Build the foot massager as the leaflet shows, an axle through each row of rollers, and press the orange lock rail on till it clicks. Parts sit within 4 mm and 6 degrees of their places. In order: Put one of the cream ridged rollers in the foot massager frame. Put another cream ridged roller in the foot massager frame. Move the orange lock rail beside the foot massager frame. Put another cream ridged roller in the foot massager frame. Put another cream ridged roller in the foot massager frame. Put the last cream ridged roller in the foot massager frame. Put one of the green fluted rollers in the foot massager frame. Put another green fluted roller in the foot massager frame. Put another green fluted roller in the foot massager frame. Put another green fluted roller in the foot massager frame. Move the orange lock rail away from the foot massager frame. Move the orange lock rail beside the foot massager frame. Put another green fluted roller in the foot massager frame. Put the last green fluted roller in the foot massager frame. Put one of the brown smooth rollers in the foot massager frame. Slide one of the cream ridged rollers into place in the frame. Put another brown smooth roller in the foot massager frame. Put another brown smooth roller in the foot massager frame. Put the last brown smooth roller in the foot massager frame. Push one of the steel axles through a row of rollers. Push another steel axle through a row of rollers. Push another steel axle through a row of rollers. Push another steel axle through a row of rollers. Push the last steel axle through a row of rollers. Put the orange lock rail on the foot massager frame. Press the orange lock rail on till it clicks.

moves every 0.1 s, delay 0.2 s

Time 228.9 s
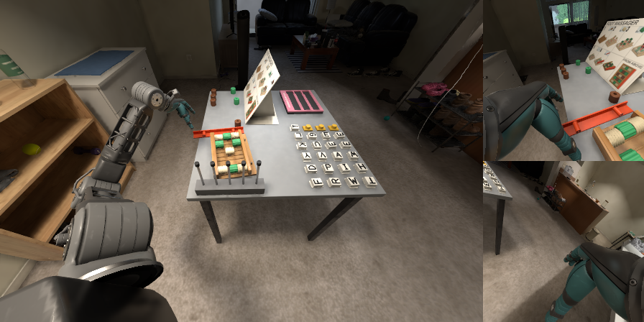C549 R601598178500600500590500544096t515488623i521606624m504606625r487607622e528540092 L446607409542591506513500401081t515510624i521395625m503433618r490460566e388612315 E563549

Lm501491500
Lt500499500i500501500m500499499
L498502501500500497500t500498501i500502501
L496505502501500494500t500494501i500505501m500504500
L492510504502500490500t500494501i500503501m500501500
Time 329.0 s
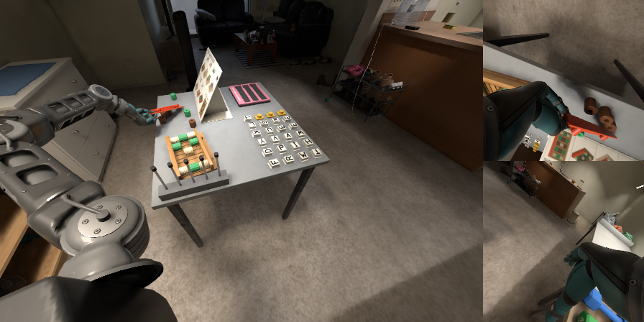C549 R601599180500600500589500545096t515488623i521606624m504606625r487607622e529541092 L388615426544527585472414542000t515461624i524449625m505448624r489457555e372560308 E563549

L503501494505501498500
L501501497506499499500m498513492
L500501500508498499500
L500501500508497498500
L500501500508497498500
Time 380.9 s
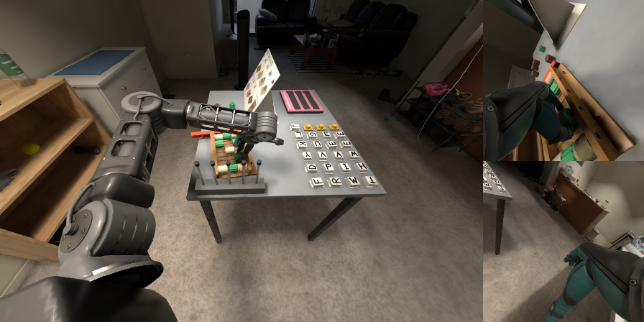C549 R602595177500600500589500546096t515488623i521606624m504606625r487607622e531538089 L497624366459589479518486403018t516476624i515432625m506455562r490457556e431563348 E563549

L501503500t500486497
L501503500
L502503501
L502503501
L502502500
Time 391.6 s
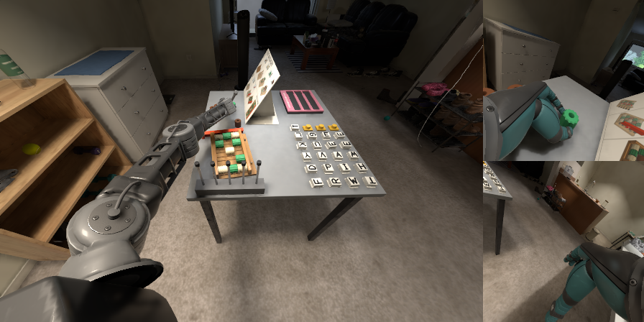C549 R602596177500600500589500546096t515488623i521606624m504606625r487607622e531538089 L484629477546560566582500443016t515475624i515431625m506456565r490459559e450588348 E563549

Lr500499499
Le503508498
hold
L500498499e501508498
L500490498e494505499
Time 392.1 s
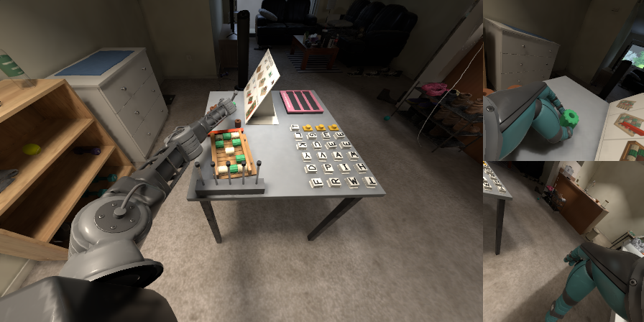C549 R600599178500600500590500544096t515488623i521606624m504606625r487607622e528540092 L489632481547560565581500441016t515475624i515431625m506456565r490458558e453594351 E563549

L500482497e488502500
L500472497e483497502
L501467494
L500466488498501502500
L499469480496503505500
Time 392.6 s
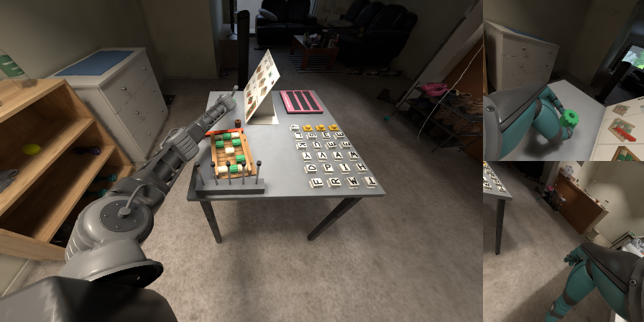C549 R600599178500600500590500544096t515488623i521606624m504606625r487607622e528540092 L489624480547559565581500442016t515475624i515431625m506456565r490458558e449596351 E563549

L499479470493506509500t500494499
L499488463491508512500t500492499i501508499m500500499
L500494461489508514500t500491498i501509498m500500498r500499499
L501495462489508514500t501489498i501510498
L501496462489509514500t502488497i502512497m500499498
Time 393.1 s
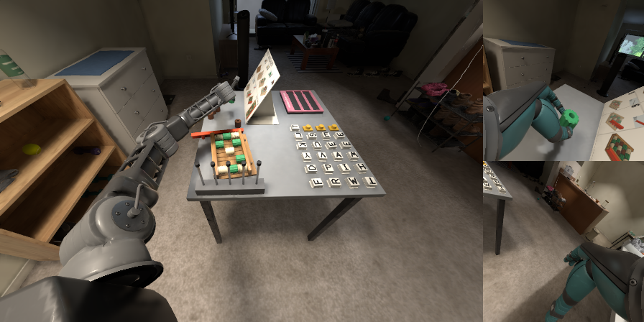C549 R600598178500600500590500544096t515488623i521606624m504606625r487607622e528540092 L488612464541574554575506434016t514475624i515432625m506456565r490458557e429589351 E563549

L500497461489509514500t502486497i502513497r500500499
L499497461489508514500
L500497461489508513500i502514497
L500496462489508513500t501486496
L499496462489508514500
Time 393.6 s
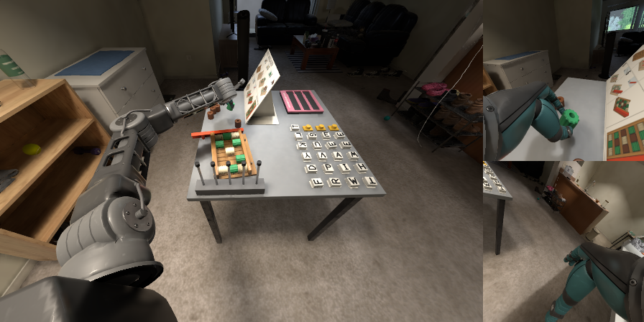C549 R601598178500600500590500544096t515488623i521606624m504606625r487607622e528540092 L487611445529588537564511424016t515474624i515432625m506455563r490457556e420579350 E563549

L499497462489508514500
L499498462489508514500
L499498462489508514500
L499497461489508513500
L500497461489508513500e498498499
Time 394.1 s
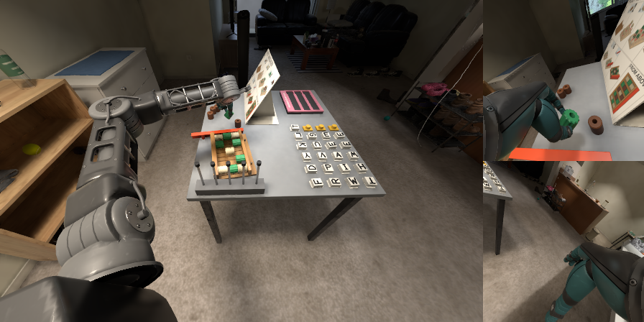C549 R601598178500600500590500544096t515488623i521606624m504606625r487607622e528540092 L486610425510598518550511414015t515474624i516432626m506455563r490457556e415566349 E563549

L500497462489508514500e501504501
L501499462489508514500e502508502
L500498462489507514500
L500498462489507513500
L499498466491507512500
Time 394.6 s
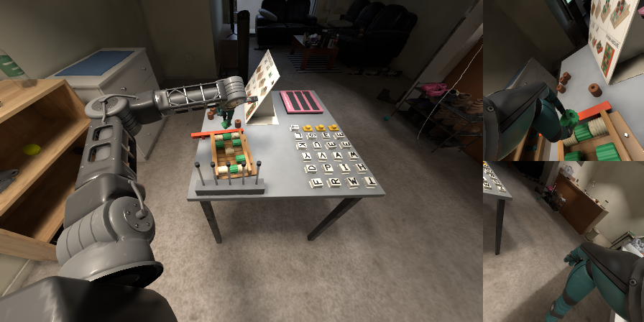C549 R601599178500600500590500544096t515488623i521606624m504606625r487607622e528540092 L485609405487599500535505407015t515474624i516432626m506455563r490457556e414564348 E563549

L500499477493505509500
L500500486495503505500
L497500492497501503500t501488497i501512496e500495499
Re499498500 L496499492497501504500t501493499i501508498e499472497
L501500490497502504500t500495499i500506499m500500501e504466498
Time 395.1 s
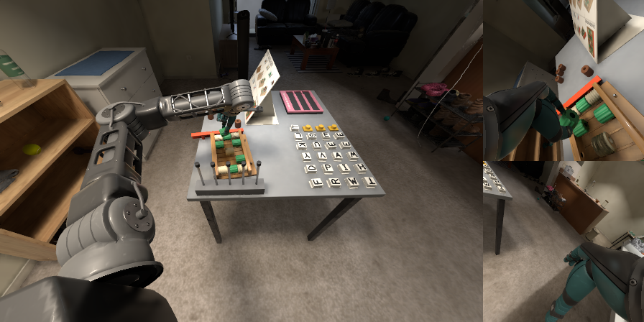C549 R601599178500600500590500544096t515488623i521606624m504606625r487607622e528540092 L484608391471595490526498404015t515474624i516432626m506455563r490457556e416570349 E563549

L506500487497503504500t501494499m500501501r500500501
L506499486497503504500m500501502
L502500479494504507500
L500501469492506510500e510471497
L500507465492506510500t500494499r500501501e512464495
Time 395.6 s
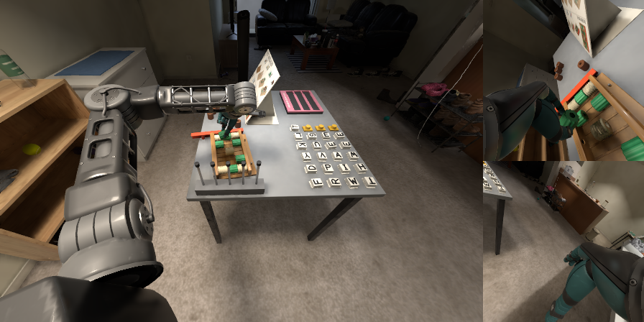C549 R601599178500600500590500544096t515488623i521606624m504606625r487607622e527540092 L484608385463592487523496403016t515474624i515432626m506456564r490457557e418559349 E563549

L500514469494504507500t500493498i501507498e514465494
L500520476497502504500t500492498i501509498e513475495
L500521482t500490498i501510498m500499499r500499499e511481496
L500519486499500500500t500491498i501508498e510485496
L500516489t500490498i501510498r500499498e510485496
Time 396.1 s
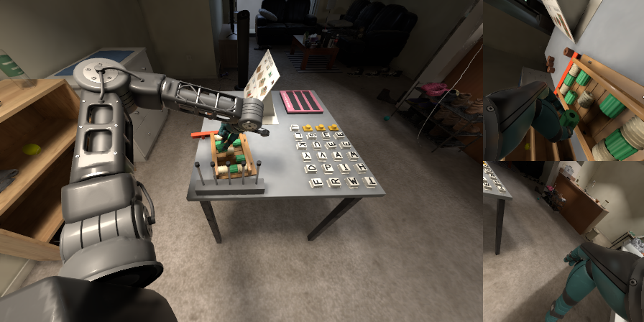C549 R601599178500600500590500544096t515488623i521606624m504606625r487607622e527540092 L483614370450585483516489402015t515474624i515432625m506456565r490458558e424544346 E563549

L500510494t500492498i501508498m500500499e507490497
Lt500494499i501506499
Lm500501501r500501501
hold
Lr500501502
L499502500
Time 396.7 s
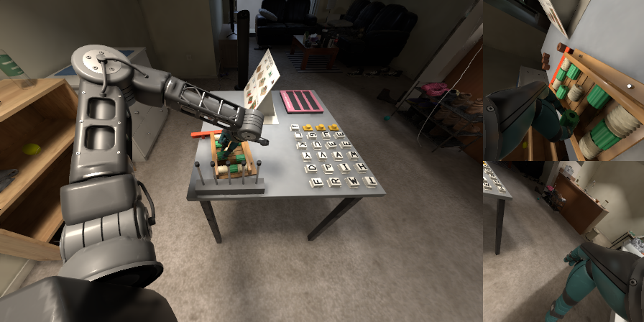C549 R601598178500600500590500544096t515488623i521606624m504606625r487607622e527540092 L483619366450585482516489402016t515474624i515432626m507456564r490458557e428538345 E563549

L499504501
L499506501
L499506501
L499507500
L500507500
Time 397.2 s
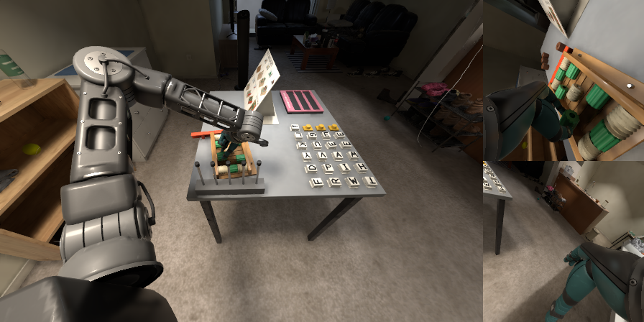C549 R601598178500600500590500544096t515488623i521606624m504606625r487607622e527540092 L483621367450585482516489402016t515474624i515432626m507456564r490458558e428538345 E563549

L500506500
L500505500
L499505500
L499506500
L500506500
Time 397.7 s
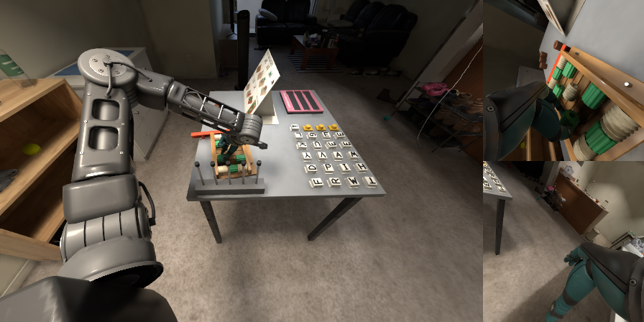C549 R601598178500600500590500544096t515488623i521606624m504606625r487607622e527540092 L483624367450585482516488402016t515474624i515432626m507456564r490458558e429540346 E563549

L500506500
L500506500
L500505500
L500504500
L500503500
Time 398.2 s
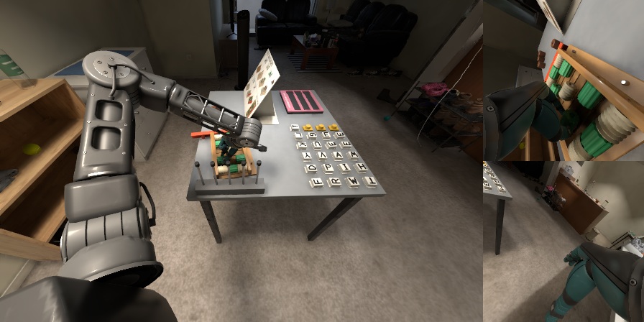C549 R601598178500600500590500544096t515488623i521606624m504606625r487607622e527540092 L483627367450585482516489402016t515474624i515432626m507456564r490458558e429541347 E563549

L500503500
L499502500
hold
L500500499t501492498i502508498
Lr500499499
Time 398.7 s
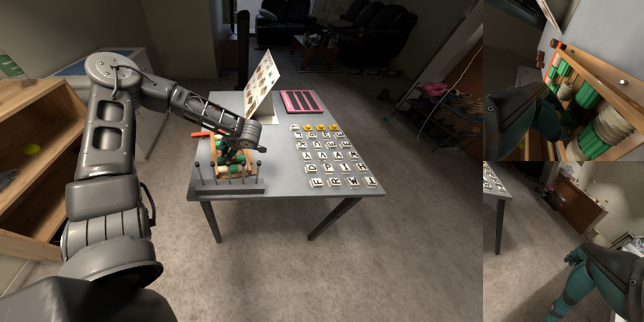C549 R601598178500600500590500544096t515488623i521606624m504606625r487607622e527540092 L482628367451585482517489402016t514474624i515432626m507456564r490458558e430541347 E563549

L500501500i501508498
Lm500499499
hold
hold
Lt502490498i502510498
L499500499t502488497i502511497r500500499
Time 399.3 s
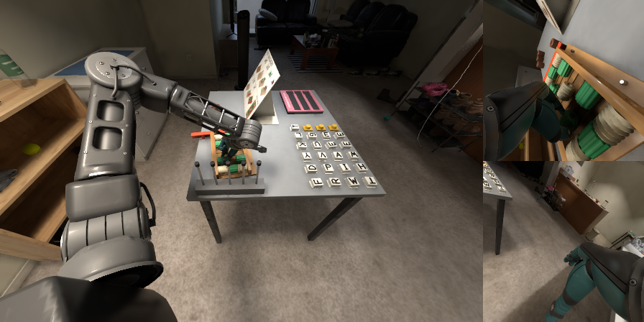C549 R601598178500600500590500544096t515488623i521606624m504606625r487607622e527540092 L483628367450585482516488402016t514474624i515432625m507455563r490457557e430541347 E563549

L498500499t502487497i502512497
L497500499t502489497i501511497m500500499
Lt501493499i500506499
Lt501494499i500505499m500500501r500500501
hold
Lm500501502
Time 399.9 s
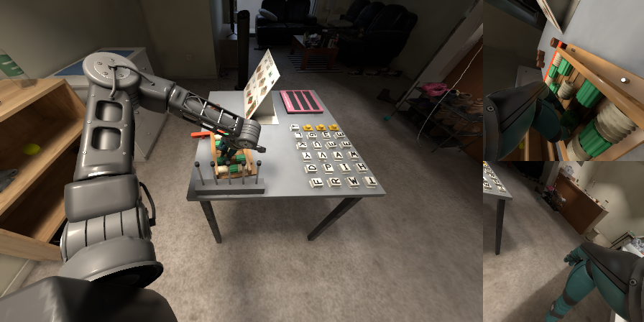C549 R601598178500600500590500544096t515488623i521606624m504606625r487607622e527540092 L482628366451585482516488402016t514474624i515432625m507455563r490457556e429541347 E563549

Lr500501501
Lt501497499i501503499
Lt499500500i500501500m500499499r500500499
Lt500502500i500498500r500499499
Lt500503500i500497500
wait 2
L500500500m500501504r500502504
Lm500500506r500501505
Lm500500506r500501505
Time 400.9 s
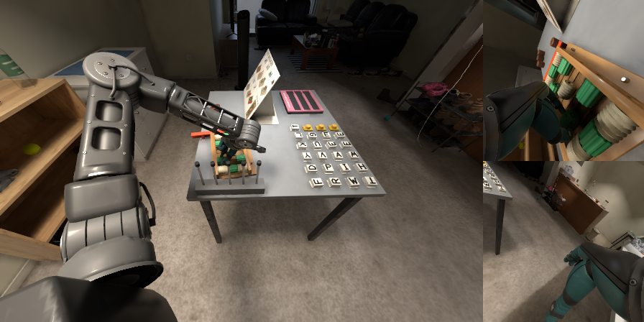C549 R601598178500600500590500544096t515488623i521606624m504606625r487607622e527539092 L482628366450585482516488402021t514478624i515429625m507455564r490457556e429541347 E563549

Lt501500500m500500505r500501505
Lm500501504r500501504
L501497500m500501504r500501504
L502490501m500500502
L504481502m500500501
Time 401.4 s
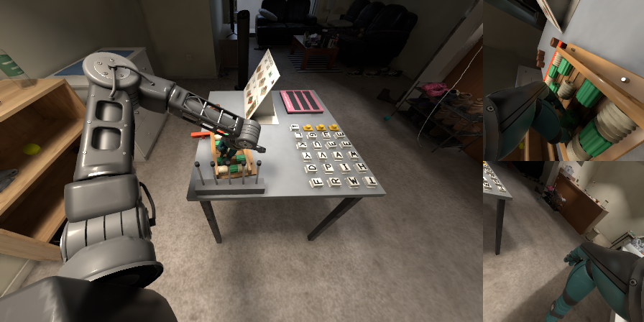C549 R601598178500600500590500544096t515488623i521606624m504606625r487607622e527540092 L482628366450585482516488402021t515478624i515428625m507456572r490459564e429541347 E563549

L504474503
L504470506501499498500i500499500
L503469511503498494500
L502475516505497490500t500501500
L501486520507496487500
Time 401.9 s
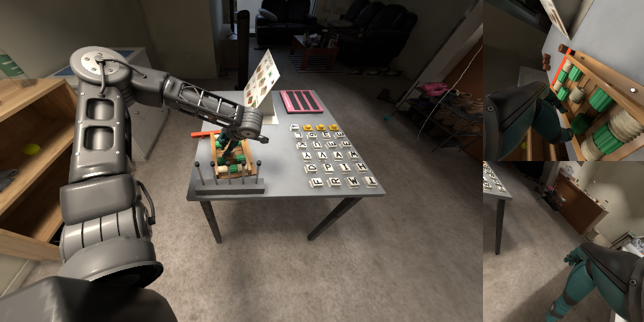C549 R601598178500600500590500544096t515488623i521606624m504606625r487607622e527540092 L484617368453586482517489402021t515478624i515428625m507456574r490460566e427538345 E563549

L500494522508495485500t500502500i500499500
L500497522508494484500
L499498522508494483500i500499500
L499499522508494483500
L499499522509495484500t500501500i500499500
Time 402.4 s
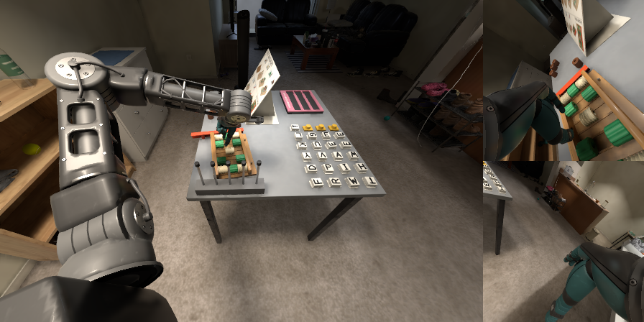C549 R601598178500600500590500544096t515488623i521606624m504606625r487607622e527540092 L485611379477597490523495403023t515480624i515427625m507456574r490460566e416540342 E563549

L500498522509495484500
L500498521509494483500t500502500i500498500
L500499521508494483500
L499499522508495484500t500502500
L499499523508495484500
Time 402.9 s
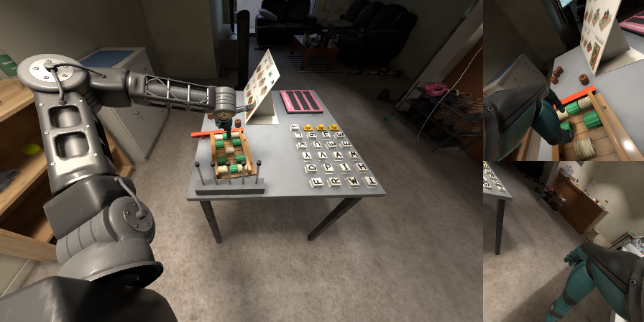C549 R601598178500600500590500544096t515488623i521606624m504606625r487607622e527540092 L487611392510599505534501406026t515481624i515425625m507456574r490460566e406539337 E563549

L499502524509494483500i500499500
L500505526509494483500
L502509529508494483500
L503511533508494483500
L504514537508494484500
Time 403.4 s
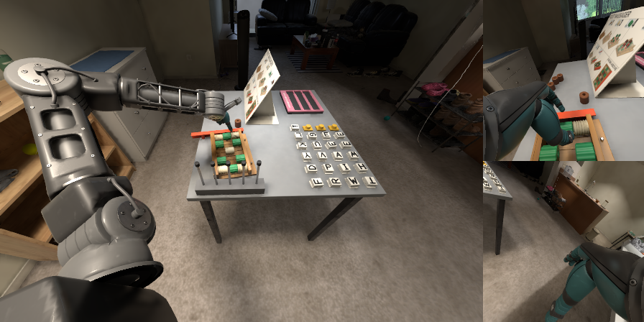C549 R601598178500600500590500544096t515488623i521606624m504606625r487607622e527540092 L488611404535592519542503409027t515482624i515424625m507456574r490460566e403540335 E563549

L505516541509495484500
L506518541508495485500
L506518539508495485500
L505515533507495488500
L504512525505496491500
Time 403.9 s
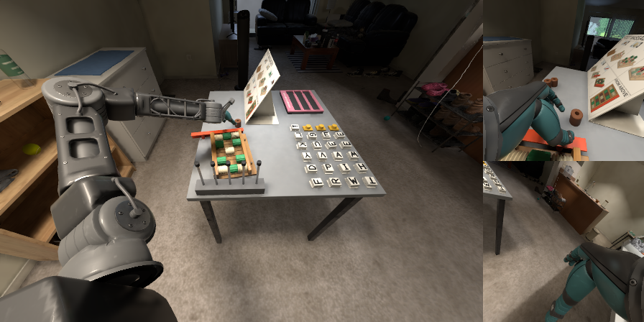C549 R601598178500600500590500544096t515488623i521606624m504606625r487607622e527540092 L491619424556576534551501414027t515482624i515424625m507456574r490460566e404551340 E563549

L502508515503498494500
hold
L499500502
hold
L500500500
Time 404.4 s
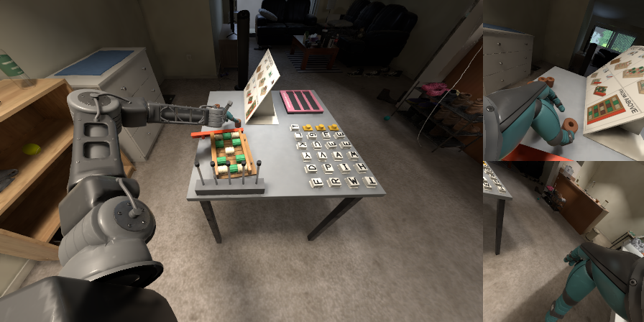C549 R601598178500600500590500544096t515488623i521606624m504606625r487607622e527540092 L493623433563566540554499416027t515482624i515424625m507456574r490460566e407559344 E563549

L502504501
L504510502
L506515504
L506518505
L505517505
L505514504
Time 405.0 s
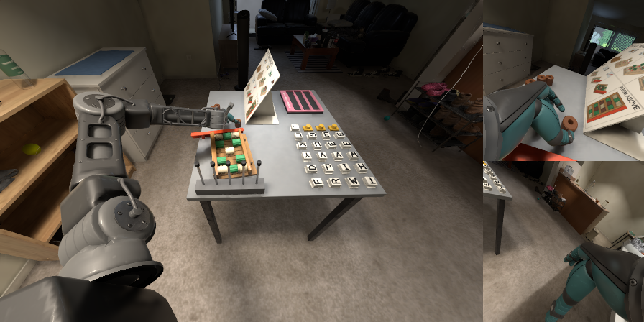C549 R601598178500600500590500544096t515488623i521606624m504606625r487607622e527540092 L495627434563566540554499416027t515482624i515424625m507456574r490460566e410564346 E563549

L504509503
hold
hold
hold
Lt500495500i500505500
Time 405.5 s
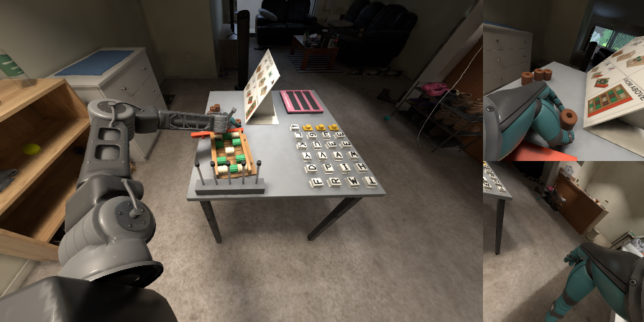C549 R601598178500600500590500544096t515488623i521606624m504606625r487607622e527540092 L497632436563566540554499416027t515482624i515424625m507456574r490460566e411567347 E563549

hold
Li500505500
Lt500497500i500505500
Lt500497500i500505500
Li500505500
Li500503499
Lt501492499i501508498m500500498r500500498
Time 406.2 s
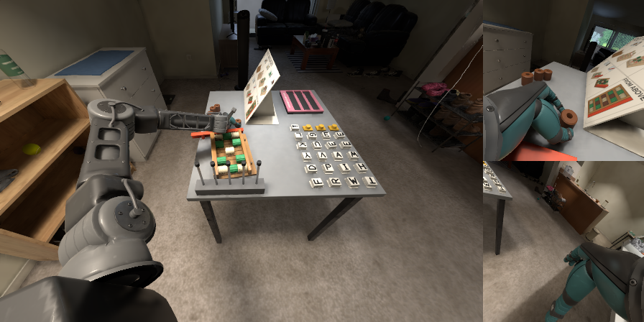C549 R601598178500600500590500544096t515488623i521606624m504606625r487607622e527540092 L497632436563566541554499416019t515478624i515430626m507456574r490460566e411567347 E563549

Lt501486497i501513496m500500497r500500497
Lm500500497
Lt501485497i502514497m500500497r500500497
Lm500500497r500500497
Lm500500497
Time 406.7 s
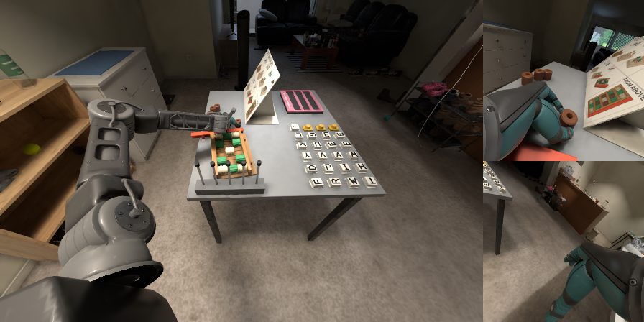C549 R601598178500600500590500544096t515488623i521606624m504606625r487607622e527540092 L497632436563566541554499416017t515476624i515432625m507456570r490460563e411567347 E563549

Lt500490498i501510498m500500497r500500497e503496501
Lt500494499i500506499m500500497
L500496500m500500497r500499497
L500488498
L500478497r500499499
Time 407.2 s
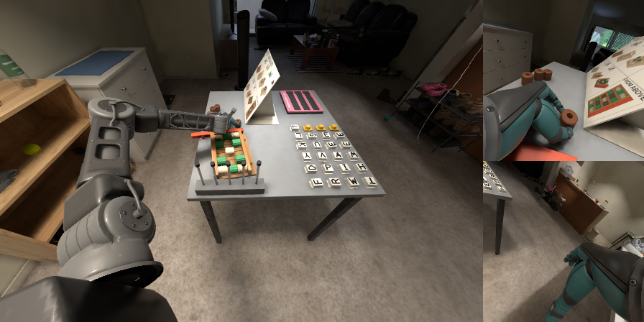C549 R601598178500600500590500544096t515488623i521606624m504606625r487607622e527540092 L497632436563566541555499416018t515476624i515431626m507456566r490459559e412566347 E563549

L501470496
L501465493499500502500
L499464489498501506500
L497470486496502510500
L496481483494503514500
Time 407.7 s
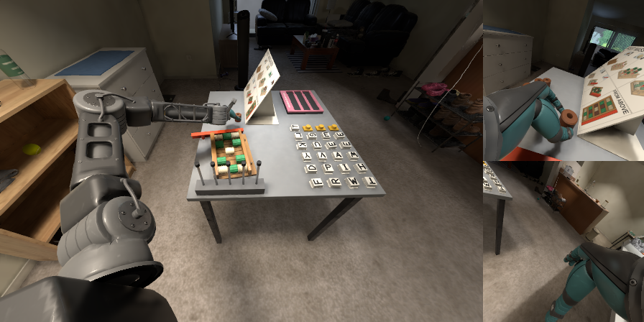C549 R601598178500600500590500544096t515488623i521606624m504606625r487607622e527540092 L496617433561569540554500416018t515477624i515431626m507456565r490458558e409558345 E563549

L495491481493504517500i501508498e500485496
L495495480493505518500r500499500
L495496481493505518500t500492498m500499500
L495495481493504518500t500493499i501506499m500499499r500499499
L495496481493504518500
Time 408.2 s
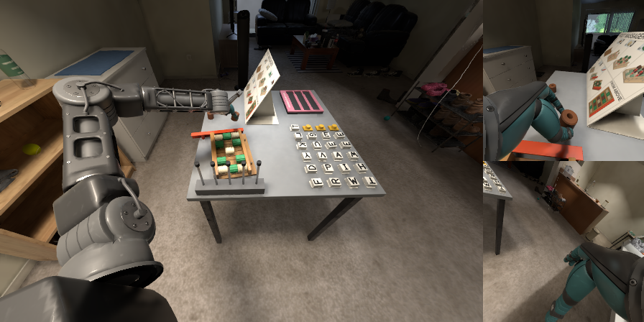C549 R601598178500600500590500544096t515488623i521606624m504606625r487607622e527540092 L493612424543585529548506413018t515477625i515432625m507456565r490458558e408552343 E563549

L496496480493504517500m500500501r499500500
L496496480493504517500
L496497480493504518500
L496497481493504518500t500493498i501507498
L496498481492504518500e509503505
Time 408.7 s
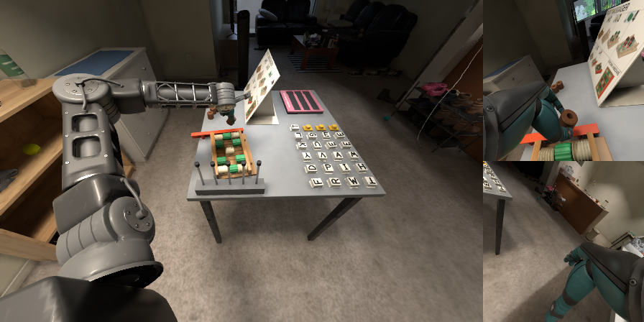C549 R601598178500600500590500544096t515488623i521606624m504606625r487607622e527540092 L490610413516597517540509409018t515477625i515431626m507455565r489457557e410550343 E563549

L496498481492504517500
L496498481493504518500i501506499e511500505
L496498481493504518500e513495505
L497498481493503518500e515492504
L497498481493503517500
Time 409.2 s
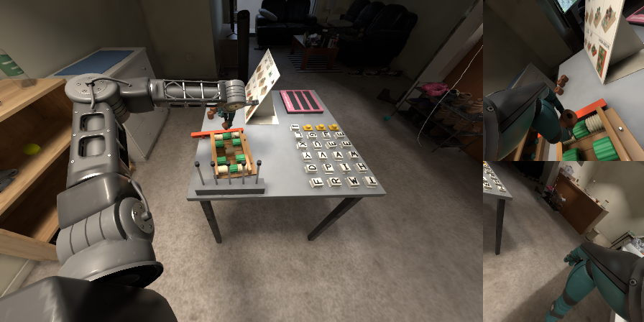C549 R602596177500600500589500546096t515488623i521606624m504606625r487607622e531537089 L483606399485599505532509406018t514477624i515431625m507455565r489457557e413549340 E563549

L496499480493504517500
L495498480493504518500i501508499
L495499479493504518500t501494499i501507499e520479499
L496504479493504516500e523473496
L497511477494503513500e526470493
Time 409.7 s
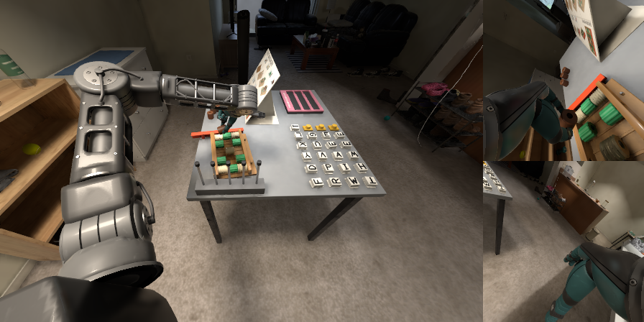C549 R602596177500600500589500546096t515488623i521606624m504606625r487607622e531537089 L480605389455589495523506403018t514476624i515431626m507455565r489457557e421543341 E563549

L498518478496502510500e524478495
L499521482t500492499i501508498e516492499
L500521486t500494499i501506499m500500499
L500519488
L500513491t500493499
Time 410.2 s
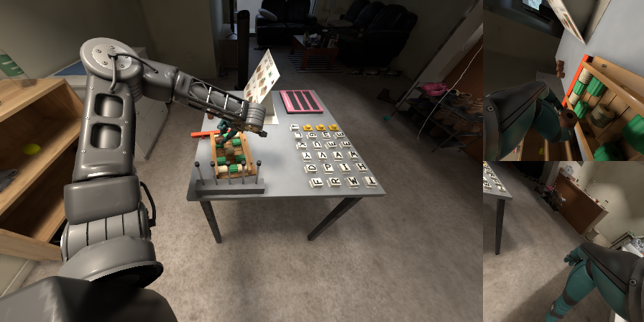C549 R601598178500600500590500544096t515488623i521606624m504606625r487607622e527540092 L481616382440580493516503401018t515477624i515432625m507455565r489457557e434535345 E563549

hold
hold
hold
hold
L501501501
L501503502
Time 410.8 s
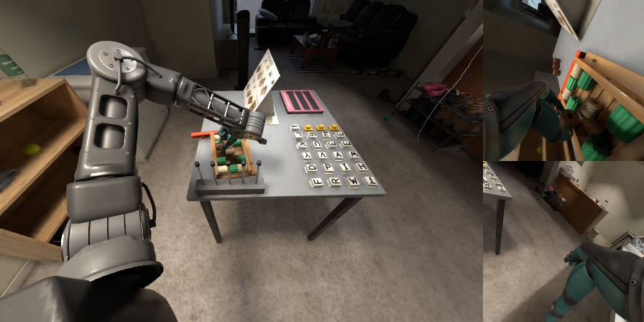C549 R601598178500600500590500544096t515488623i521606624m504606625r487607622e527539092 L481619379440580492516503401018t515476624i516431626m507455564r489457557e435536346 E563549

L501504502
L500505502
L500505501
L500506500
L500506500
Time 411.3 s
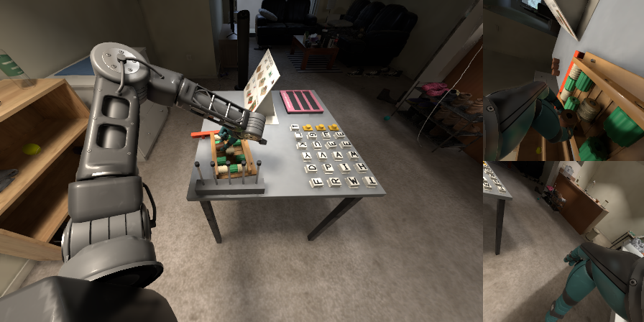C549 R601598178500600500590500544096t515488623i521606624m504606625r487607622e527539092 L481621380440580492516503401018t514476624i515431626m507455564r489457557e435537346 E563549

L500505500t501493499i500508499m500500501
L500504500
L500504499
L500505499
L500505500
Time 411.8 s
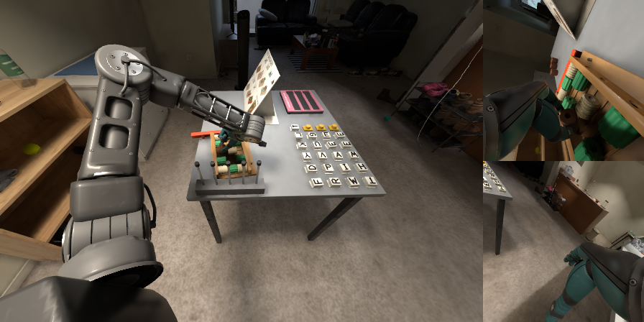C549 R601598178500600500590500544096t515488623i521606624m504606625r487607622e527539092 L481624380440580492516503401016t515475624i515433626m507455565r489457557e436538347 E563549

L500505500
L500505501
L500505500
L500505500
L499499500t501491498i501508498
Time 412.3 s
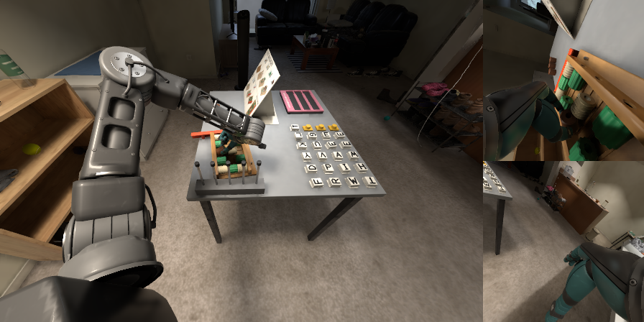C549 R601598178500600500590500544096t515488623i521606624m504606625r487607622e527539092 L481626380440580492516503401016t514475624i515433626m507455565r489457557e437539347 E563549

Lt502491498m500500499
hold
Lr501500499
hold
hold
